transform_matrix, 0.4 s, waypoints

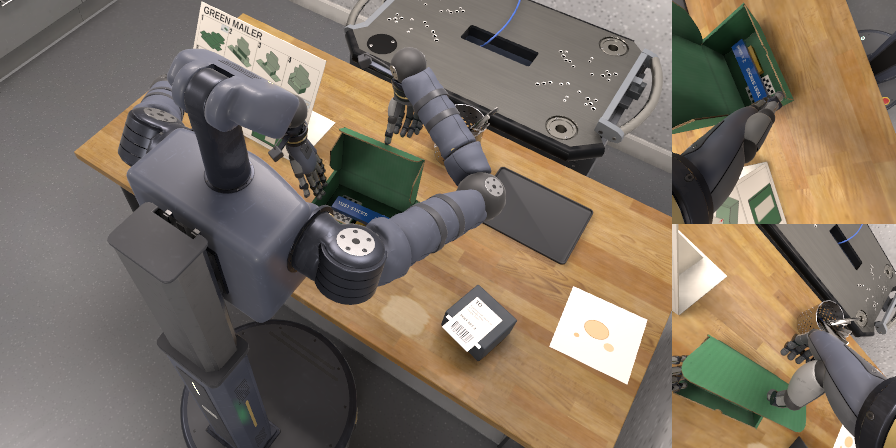R 522 -40 993, -45 -6 -89, 88 12 -45, 60, tips 15 9 124, 21 85 125, 4 85 125, -13 85 121, -28 87 109. L 343 156 875, -17 54 -82, -25 78 57, 28, tips 55 -104 74, 27 -144 97, 5 -151 105, -18 -145 98, -40 -123 86. Base. Camera -338 -490 2063, 45 32 -83, 59 -81 0
right matrix: -0.136 0.884 -0.448 0.522 0.991 0.120 -0.063 -0.040 -0.001 -0.452 -0.892 0.993; gripper: 0.060; thumb: 0.015 0.009 0.124; index: 0.021 0.085 0.125; middle: 0.004 0.085 0.125; ring: -0.013 0.085 0.121; little: -0.028 0.087 0.109
left matrix: -0.953 -0.252 -0.171 0.343 -0.304 0.785 0.540 0.156 -0.001 0.566 -0.824 0.875; gripper: 0.028; thumb: 0.055 -0.104 0.074; index: 0.027 -0.144 0.097; middle: 0.005 -0.151 0.105; ring: -0.018 -0.145 0.098; little: -0.040 -0.123 0.086
base: 0.000 0.000 0.000

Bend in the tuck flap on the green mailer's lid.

right matrix: -0.135 0.883 -0.449 0.518 0.991 0.120 -0.063 -0.040 -0.001 -0.454 -0.891 0.992
left matrix: -0.952 -0.251 -0.174 0.342 -0.305 0.781 0.544 0.159 0.000 0.572 -0.821 0.868; thumb: 0.055 -0.105 0.074; index: 0.027 -0.143 0.097; middle: 0.005 -0.154 0.101; ring: -0.018 -0.145 0.097
